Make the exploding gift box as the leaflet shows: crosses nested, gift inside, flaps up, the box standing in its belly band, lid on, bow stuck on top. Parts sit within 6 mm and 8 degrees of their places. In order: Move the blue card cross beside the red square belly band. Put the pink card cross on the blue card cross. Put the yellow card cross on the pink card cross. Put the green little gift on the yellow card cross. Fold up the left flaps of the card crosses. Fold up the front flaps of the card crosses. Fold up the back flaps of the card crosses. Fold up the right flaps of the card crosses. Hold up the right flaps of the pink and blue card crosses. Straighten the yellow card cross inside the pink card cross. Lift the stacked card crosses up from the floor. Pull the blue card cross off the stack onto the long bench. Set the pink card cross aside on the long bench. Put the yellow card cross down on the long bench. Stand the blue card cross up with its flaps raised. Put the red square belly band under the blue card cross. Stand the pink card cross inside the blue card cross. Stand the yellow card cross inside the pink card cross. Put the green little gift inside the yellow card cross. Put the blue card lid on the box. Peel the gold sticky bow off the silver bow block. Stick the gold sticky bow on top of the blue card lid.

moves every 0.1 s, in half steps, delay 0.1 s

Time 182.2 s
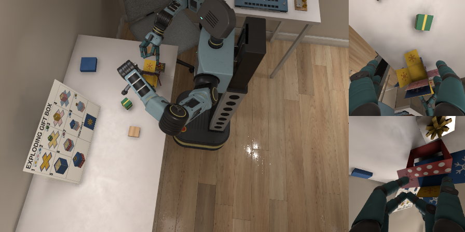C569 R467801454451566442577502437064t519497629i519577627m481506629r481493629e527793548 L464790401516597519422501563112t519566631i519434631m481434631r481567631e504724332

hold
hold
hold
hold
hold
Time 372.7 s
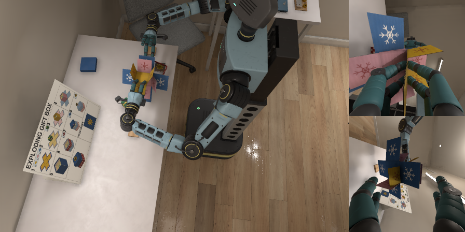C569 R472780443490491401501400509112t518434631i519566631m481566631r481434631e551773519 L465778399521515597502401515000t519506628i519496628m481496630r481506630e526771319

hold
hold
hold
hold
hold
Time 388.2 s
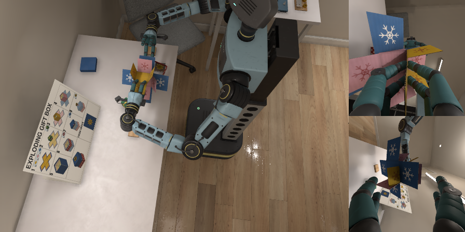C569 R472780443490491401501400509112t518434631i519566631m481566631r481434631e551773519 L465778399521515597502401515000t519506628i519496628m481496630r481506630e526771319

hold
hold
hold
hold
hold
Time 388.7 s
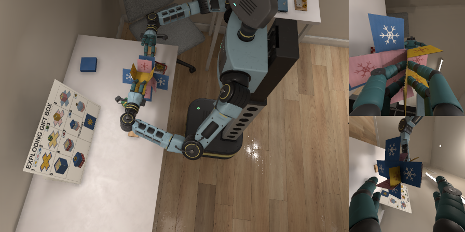C569 R472780443490491401501400509112t518434631i519566631m481566631r481434631e551773519 L465778399521516597502401515000t519506628i519496628m481496630r481506630e526771319

hold
hold
hold
hold
hold
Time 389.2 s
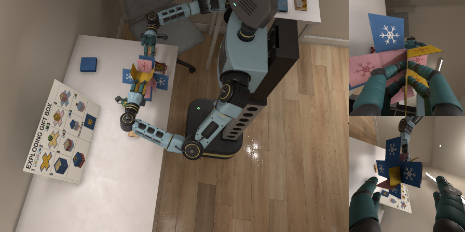C569 R472780443490491401501400509112t518434631i519566631m481566631r481434631e551773519 L465778399521515597502401515000t519506628i519496628m481496630r481506630e526771319

hold
hold
hold
hold
hold
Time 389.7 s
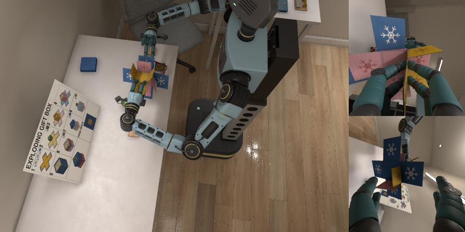C569 R472780443490491401501400509112t518434631i519566631m481566631r481434631e551773519 L465778399521515597502401515000t519506628i519496628m481496630r481506630e526771319

hold
hold
hold
hold
hold
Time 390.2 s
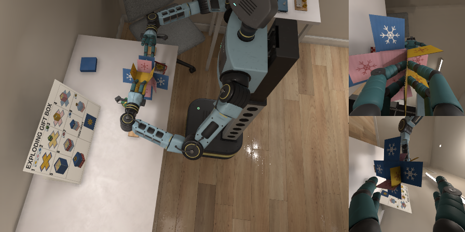C569 R472780443490491401501400509112t518434631i519566631m481566631r481434631e551773519 L465778399521516597502401515000t519506628i519496628m481496630r481506630e526771319

hold
hold
hold
Lt500483491i500527481m500535472
hold
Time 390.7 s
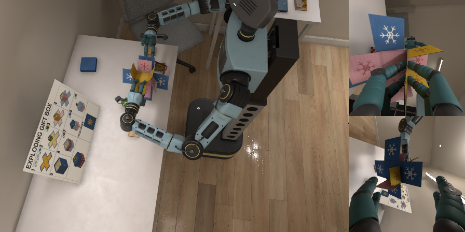C569 R472780443490491401501400509112t518434631i519566631m481566631r481434631e551773519 L465778399521516597502401515000t519506628i519496628m481496630r481506630e526771319

hold
hold
hold
hold
hold
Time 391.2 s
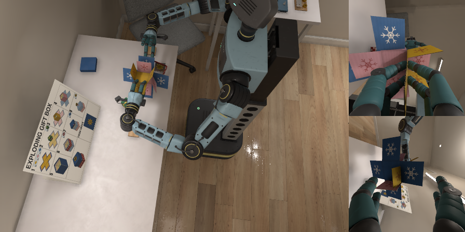C569 R472780443490491401501400509112t518434631i519566631m481566631r481434631e551773519 L465778399521515597502401515000t519506628i519496628m481496630r481506630e526771319

hold
hold
hold
hold
hold
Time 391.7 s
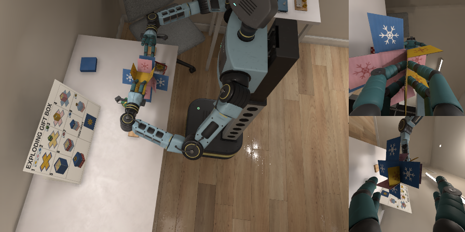C569 R472780443490491401501400509112t518434631i519566631m481566631r481434631e551773519 L465778399521516597502401515000t519506628i519496628m481496630r481506630e526771319

hold
hold
hold
hold
hold
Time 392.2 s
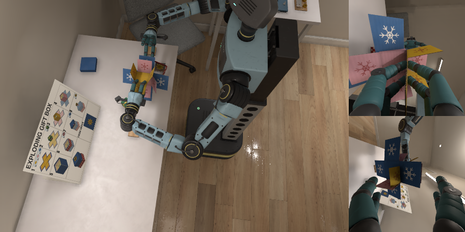C569 R472780443490491401501400509112t518434631i519566631m481566631r481434631e551773519 L465778399521516597502401515000t519506628i519496628m481496630r481506630e526771319

hold
hold
hold
hold
hold
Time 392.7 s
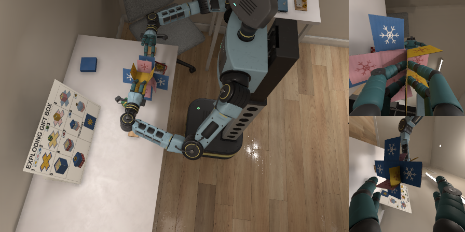C569 R472780443490491401501400509112t518434631i519566631m481566631r481434631e551773519 L465778399521516597502401515000t519506628i519496628m481496630r481506630e526771319

hold
hold
hold
hold
Lr500465471
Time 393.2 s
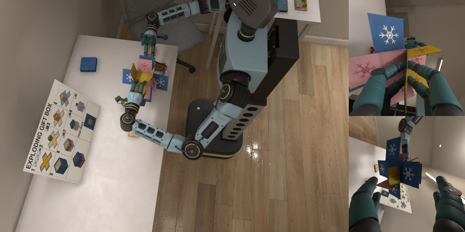C569 R472780443490491401501400509112t518434631i519566631m481566631r481434631e551773519 L465778399521516597502401515000t519506628i519496628m481496630r481506630e526771319

hold
hold
hold
hold
hold
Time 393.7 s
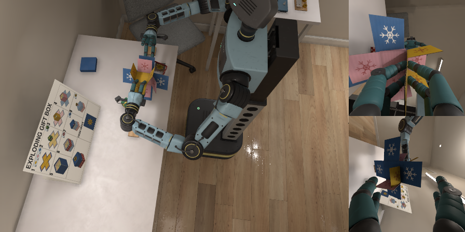C569 R472780443490491401501400509112t518434631i519566631m481566631r481434631e551773519 L465778399521515597502401515000t519506628i519496628m481496630r481506630e526771319

hold
hold
hold
hold
hold
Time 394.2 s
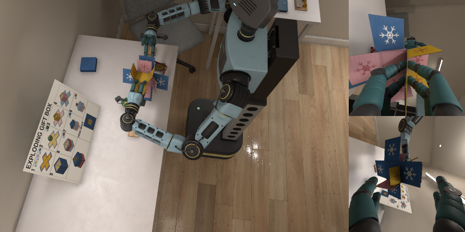C569 R472780443490491401501400509112t518434631i519566631m481566631r481434631e551773519 L465778399521515597502401515000t519506628i519496628m481496630r481506630e526771319

hold
hold
hold
hold
hold
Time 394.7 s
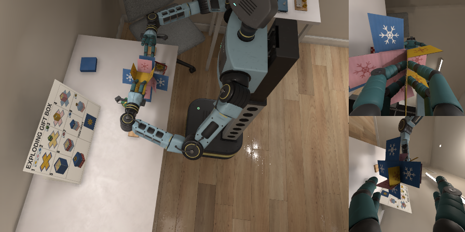C569 R472780443490491401501400509112t518434631i519566631m481566631r481434631e551773519 L465778399521516597502401515000t519506628i519496628m481496630r481506630e526771319

hold
hold
hold
hold
hold
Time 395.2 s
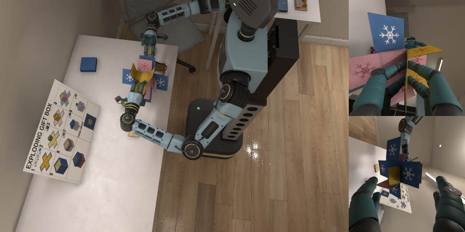C569 R472780443490491401501400509112t518434631i519566631m481566631r481434631e551773519 L465778399521516597502401515000t519506629i519496628m481496630r481506630e526771319

hold
hold
hold
hold
hold
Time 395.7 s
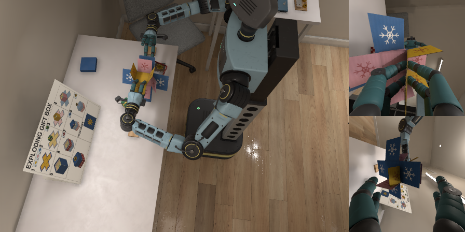C569 R472780443490491401501400509112t518434631i519566631m481566631r481434631e551773519 L465778399521516597502401515000t519506629i519496628m481496630r481506630e526771319

hold
hold
hold
hold
Lt500482490i500526482
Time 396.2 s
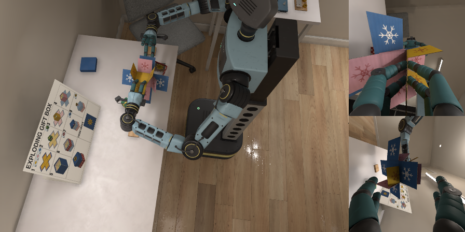C569 R472780443490491401501400509112t518434631i519566631m481566631r481434631e551773519 L465778399521516597502401515000t519506629i519496628m481496630r481506630e526771319

hold
hold
hold
hold
hold
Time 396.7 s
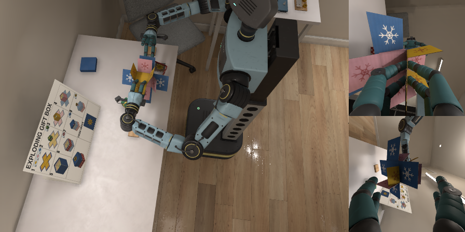C569 R472780443490491401501400509112t518434631i519566631m481566631r481434631e551773519 L465778399521516597502401515000t519506628i519496628m481496630r481506630e526771319

hold
hold
hold
hold
hold
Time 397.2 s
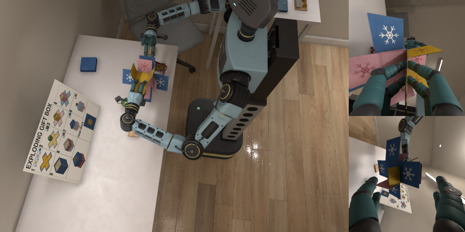C569 R472780443490491401501400509112t518434631i519566631m481566631r481434631e551773519 L465778399521516597502401515000t519506628i519496628m481496630r481506630e526771319

hold
hold
hold
hold
hold
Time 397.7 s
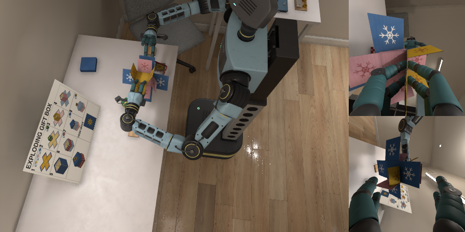C569 R472780443490491401501400509112t518434631i519566631m481566631r481434631e551773519 L465778399521516597502401515000t519506628i519496628m481496630r481506629e526771319

hold
hold
hold
hold
hold
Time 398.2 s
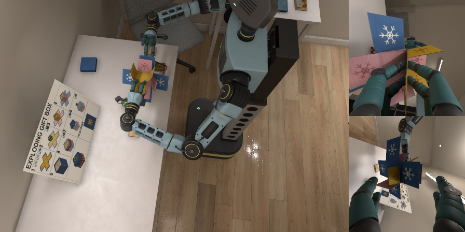C569 R472780443490491401501400509112t518434631i519566631m481566631r481434631e551773519 L465778399521516597502401515000t519506628i519496628m481496630r481506630e526771319

hold
hold
hold
hold
hold
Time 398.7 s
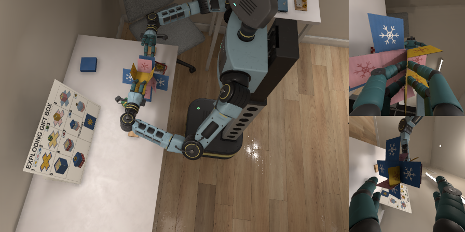C569 R472780443490491401501400509112t518434631i519566631m481566631r481434631e551773519 L465778399521515597502401515000t519506628i519496628m481496630r481506629e526771319

hold
hold
hold
hold
hold
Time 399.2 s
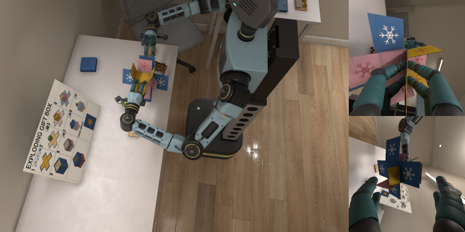C569 R472780443490491401501400509112t518434631i519566631m481566631r481434631e551773519 L465778399521516597502401515000t519506628i519496628m481496630r481506629e526771319

hold
hold
hold
Lt500482489m500534473
hold
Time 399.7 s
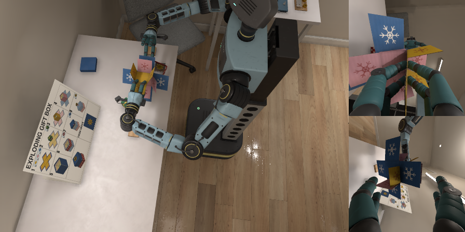C569 R472780443490491401501400509112t518434631i519566631m481566631r481434631e551773519 L465778399521516597502401515000t519506628i519496628m481496630r481506629e526771319

hold
hold
hold
hold
hold
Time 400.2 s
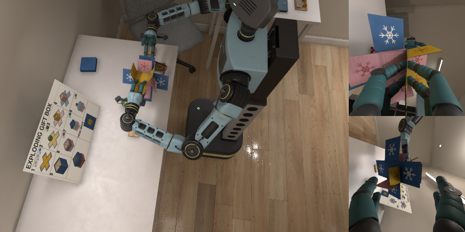C569 R472780443490491401501400509112t518434631i519566631m481566631r481434631e551773519 L465778399521516597502401515000t519506628i519496628m481496630r481506629e526771319

hold
hold
hold
hold
hold
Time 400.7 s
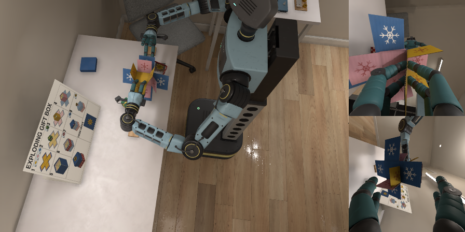C569 R472780443490491401501400509112t518434631i519566631m481566631r481434631e551773519 L465778399521516597502401515000t519506628i519496628m481496630r481506629e526771319

hold
hold
hold
hold
hold
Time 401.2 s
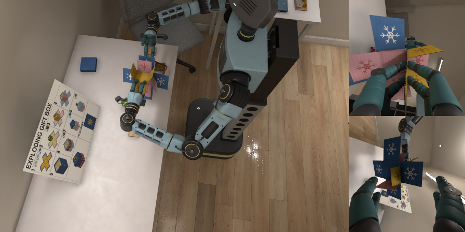C569 R472780443490491401501400509112t518434631i519566631m481566631r481434631e551773519 L465778399521516597502401515000t519506628i519496628m481496630r481506629e526771319

hold
hold
hold
hold
hold
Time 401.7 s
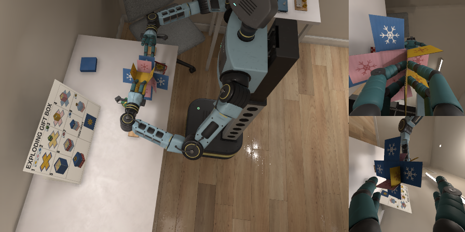C569 R472780443490491401501400509112t518434631i519566631m481566631r481434631e551773519 L465778399521515597502401515000t519506628i519496628m481496630r481506629e526771319

hold
hold
hold
hold
hold
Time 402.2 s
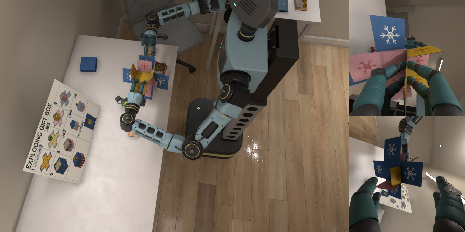C569 R472780443490491401501400509112t518434631i519566631m481566631r481434631e551773519 L465778399521516597502401515000t519506628i519496628m481496630r481506629e526771319

hold
hold
hold
hold
hold
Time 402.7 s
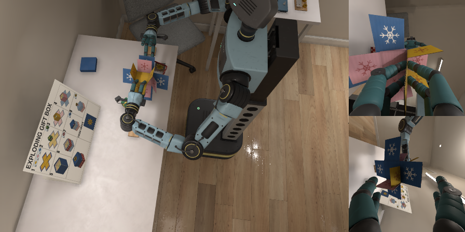C569 R472780443490491401501400509112t518434631i519566631m481566631r481434631e551773519 L465778399521516597502401515000t519506628i519496628m481496630r481506629e526771319

hold
hold
hold
hold
hold
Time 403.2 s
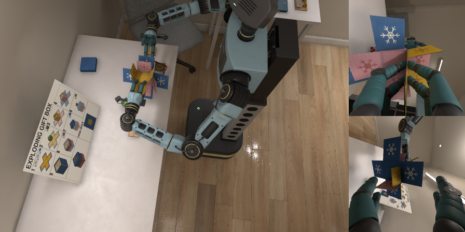C569 R472780443490491401501400509112t518434631i519566631m481566631r481434631e551773519 L465778399521516597502401515000t519506628i519496628m481496630r481506629e526771319

hold
hold
hold
hold
hold
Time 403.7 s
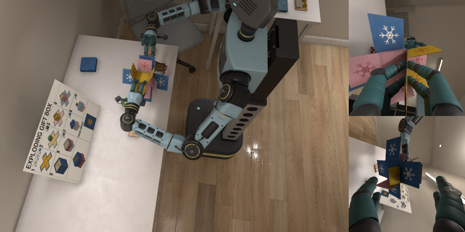C569 R472780443490491401501400509112t518434631i519566631m481566631r481434631e551773519 L465778399521516597502401515000t519506628i519496628m481496630r481506629e526771319

hold
hold
hold
hold
hold
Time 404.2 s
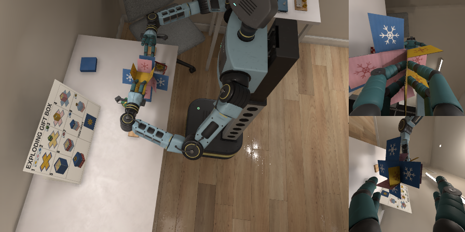C569 R472780443490491401501400509112t518434631i519566631m481566631r481434631e551773519 L465778399521516597502401515000t519506628i519496628m481496630r481506629e526771319

hold
hold
hold
hold
hold
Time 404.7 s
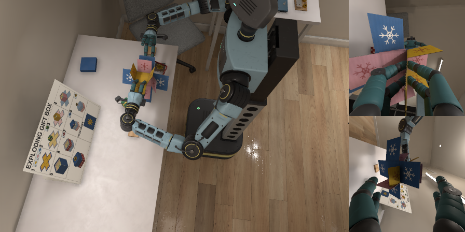C569 R472780443490491401501400509112t518434631i519566631m481566631r481434631e551773519 L465778399521516597502401515000t519506628i519496628m481496630r481506629e526771319

hold
hold
hold
hold
hold
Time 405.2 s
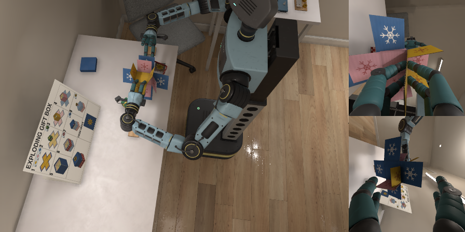C569 R472780443490491401501400509112t518434631i519566631m481566631r481434631e551773519 L465778399521516597502401515000t519506628i519496628m481496630r481506629e526771319

hold
hold
hold
hold
hold
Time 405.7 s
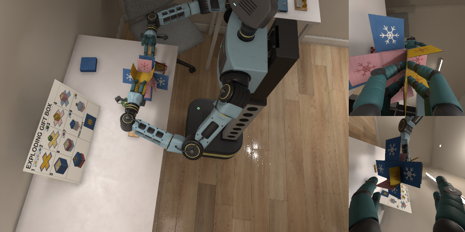C569 R472780443490491401501400509112t518434631i519566631m481566631r481434631e551773519 L465778399521516597502401515000t519506628i519496628m481496630r481506629e526771319

Lr500465470
hold
hold
hold
hold
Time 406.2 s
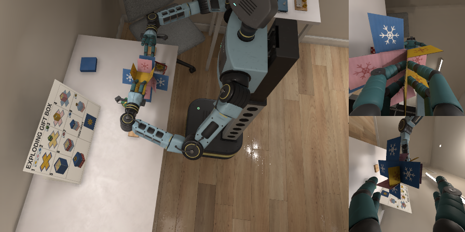C569 R472780443490491401501400509112t518434631i519566631m481566631r481434631e551773519 L465778399521516597502401515000t519506628i519496628m481496630r481506629e526771319

hold
hold
hold
hold
hold
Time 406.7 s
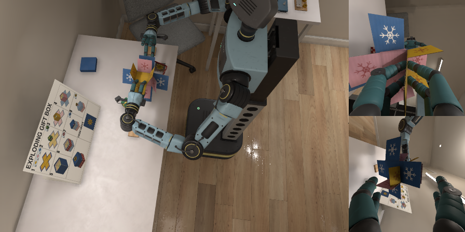C569 R472780443490491401501400509112t518434631i519566631m481566631r481434631e551773519 L465778399521516597502401515000t519506628i519496628m481496630r481506629e526771319

hold
hold
hold
hold
hold
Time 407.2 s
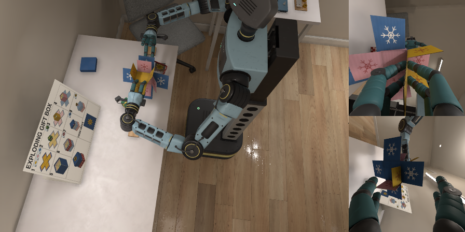C569 R472780443490491401501400509112t518434631i519566631m481566631r481434631e551773519 L465778399521516597502401515000t519506628i519496628m481496630r481506629e526771319

hold
hold
hold
hold
hold
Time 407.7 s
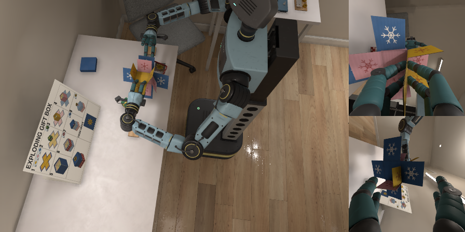C569 R472780443490491401501400509112t518434631i519566631m481566631r481434631e551773519 L465778399521516597502401515000t519506628i519496628m481496630r481506629e526771319

hold
hold
hold
hold
hold
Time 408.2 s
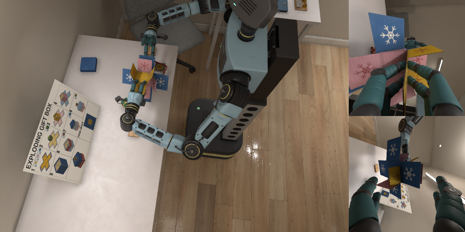C569 R472780443490491401501400509112t518434631i519566631m481566631r481434631e551773519 L465778399521516597502401515000t519506628i519495628m481496630r481505629e526771319

hold
hold
R502498501500502493500t500505500i500495500m500495500r500505500e502506497
R498494503503504485500t500513500i500488500m500488500r500512500
R497490505503504473500m500488500r500512500e506502502
